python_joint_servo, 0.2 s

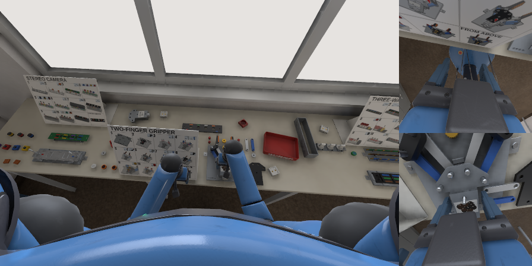R joints -15 -5 100 0 -95 17, 396 -129 46, 0 1 -100, -4 -100 -1, 72. L joints -26 -16 121 0 -104 23, 305 107 101, 0 0 -100, -5 -100 0, 72. Torso joints 776. Base. Camera 98 2 886, 51 1 -86, 2 -100 0
right.servo_j([-0.262, -0.081, 1.748, 0.006, -1.666, 0.305])
right.gripper.move(0.072)
left.servo_j([-0.451, -0.287, 2.109, -0.004, -1.821, 0.402])
left.gripper.move(0.072)
torso.move(0.776)
base.move(0.000, 0.000, 0.000)

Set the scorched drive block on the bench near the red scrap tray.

right.servo_j([-0.263, -0.080, 1.748, 0.005, -1.668, 0.307])
right.gripper.move(0.046)
